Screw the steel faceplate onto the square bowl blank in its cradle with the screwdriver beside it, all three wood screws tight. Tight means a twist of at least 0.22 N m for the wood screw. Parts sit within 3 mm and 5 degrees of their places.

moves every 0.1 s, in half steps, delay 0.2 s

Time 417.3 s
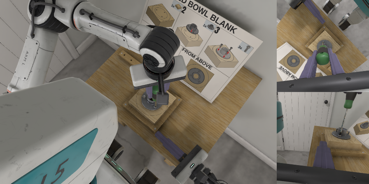C571 R505699282432517571572500569000e567661165 L504660306501600500400501498031e440609343

L500506500500558503500
L498506501498522501500
hold
hold
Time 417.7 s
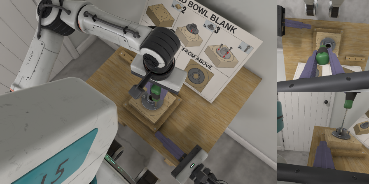C571 R505699282432517571572500569000e567661165 L505660306500600500414500550031e442613344

L499506498501524502500e494478492
L500506497501548502500
L500506500500558503500
L500506500500554503500e507512503
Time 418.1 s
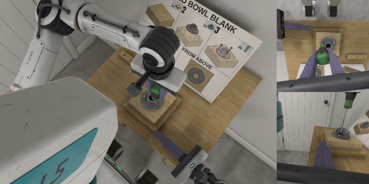C571 R505699282432517571572500569000e567661165 L504660306501600500421501561031e441610343

L500506500498534501500
hold
hold
L499508498500526500500e496492498
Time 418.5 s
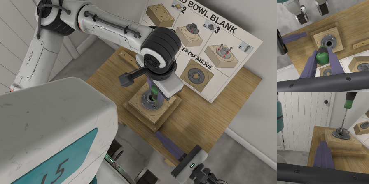C571 R505699282432517571572500569000e567661165 L505660306500600500443500582031e442612343

L499508498500550500500e495488496
L500508500500558500500
L500508500498556501500
L500508500500536503500
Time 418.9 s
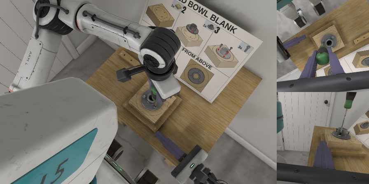C571 R505699282432517571572500569000e567661165 L504660306501600500464500593031e441611343

L500508500501514502500
L497508500500504500500
hold
hold
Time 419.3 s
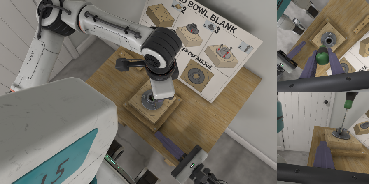C571 R505699282432517571572500569000e567661165 L505660306500600500485500599031e442612343

hold
L500508500500526503500e503502500
L500508500500550503500
L497508500501558502500
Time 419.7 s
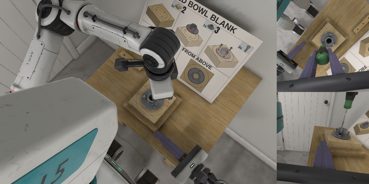C571 R505699282432517571572500569000e567661165 L504660306501600500488500599031e442612343

L498508501500556500500
L500506503498536501500
L501506502500514503500
hold
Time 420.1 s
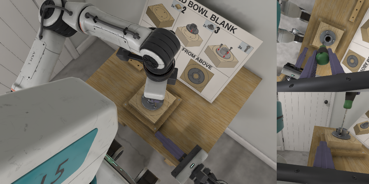C571 R505699282432517571572500569000e567661165 L504660306501600500527500596031e443615344

hold
L498506501500502500500
hold
hold
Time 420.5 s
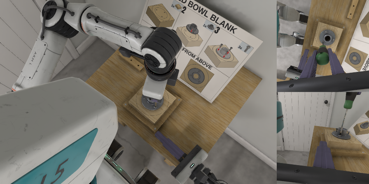C571 R505699282432517571572500569000e567661165 L504660306500600500530500595031e443615344

L500500500
L498494501501498502500
L498490501500488500500
L498488501500474500500e494482495
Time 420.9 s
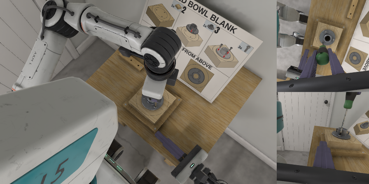C571 R505699282432517571572500569000e567661165 L504660306500600500530500595031e443615344

L500494500500442500500e493478493
L500498500501414502500
L499498498500402500500e491478494
L500500500500398500500
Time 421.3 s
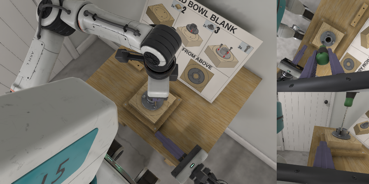C571 R505699282432517571572500569000e567661165 L504659306499600500488500599031e442611343

L500500500500398500500e488476494
L500500500500398500500
L499500498500400500500e487472489
L498500501500400500500
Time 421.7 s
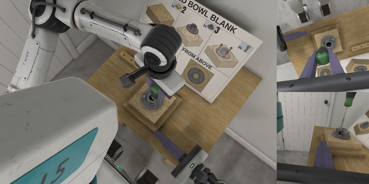C571 R505699282432517571572500569000e567661165 L504659306500600500421500562031e440606341

L498498501500398500500
L498500501500398500500e490472485
L498500501501398502500
L499498498500398500500e490470483
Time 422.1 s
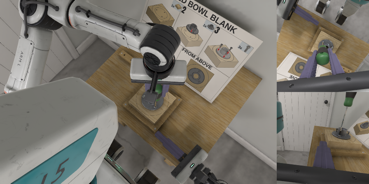C571 R505699282432517571572500569000e567661165 L504659306500600500401500489031e437600339

L499498498500398500500
L499500498500400500500e492472481
L500502500500400500500
L500502500500406500500e493474480
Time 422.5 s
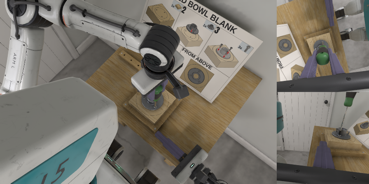C571 R505699282432517571572500569000e567661165 L504659306500600500437500422031e434594335

L500500500500442500500
L500500500500480500500
hold
hold
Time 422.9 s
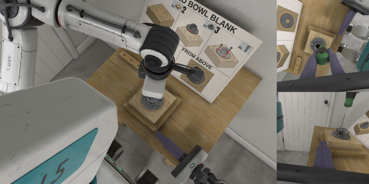C571 R505699282432517571572500569000e567661165 L504659306500600500478500403031e433590332

L501500502
L501502502
L498506501
L498508501
L500510500
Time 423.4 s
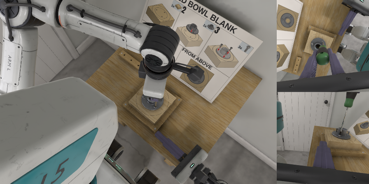C571 R505699282432517571572500569000e567661165 L504660306500600500478500402031e433591333

L500512500500506500500
L500512500500542500500
L501512502498572501500e509522516
L501512502498556501500
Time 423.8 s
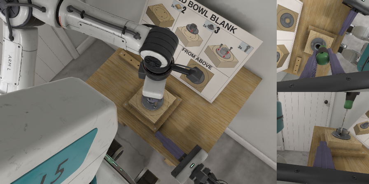C571 R505699282432517571572500569000e567661165 L504660306501600500472501404031e434592334

hold
L500512500500506500500
hold
hold
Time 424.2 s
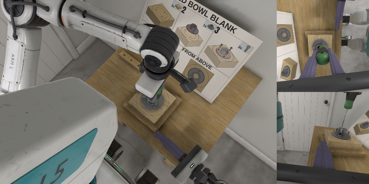C571 R505699282432517571572500569000e567661165 L504660306500600500444500417031e434594335

L500512500500526500500
L502512499500548500500
L501512502500538500500
L501512502498516501500
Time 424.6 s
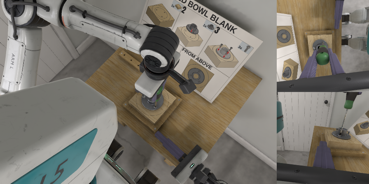C571 R505699282432517571572500569000e567661165 L504660306501600500433501426031e435595336

hold
hold
hold
L498512501500528500500e501506504
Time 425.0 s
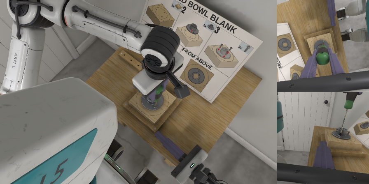C571 R505699282432517571572500569000e567661165 L504660306500600500425500434031e435596337

L498512501500550500500e503512508
L498512501500536500500
L500512503500514500500
hold
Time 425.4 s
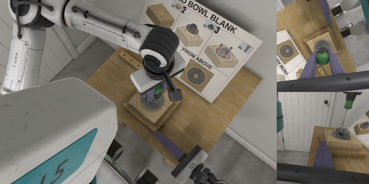C571 R505699282432517571572500569000e567661165 L504660306501600500412501452031e436597338

hold
L500512500501528502500
L500512500501550502500
L498512501501536502500
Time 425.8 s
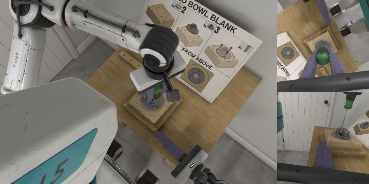C571 R505699282432517571572500569000e567661165 L504660306501600500408501461031e436598338

L498514501500514500500
hold
L498514501500502503500
hold
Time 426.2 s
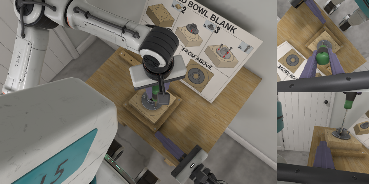C571 R505699282432517571572500569000e567661165 L504661306501600500403501476031e436600339

hold
L498512501501526502500e502506503
L498512501501548502500e505512507
L500512500500538503500e505512507
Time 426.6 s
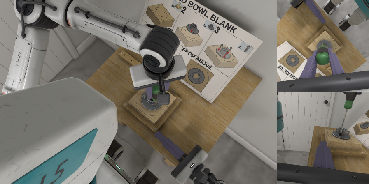C571 R505699282432517571572500569000e567661165 L504661306501600500401501484031e437600339

hold
hold
hold
L498512501500528500500
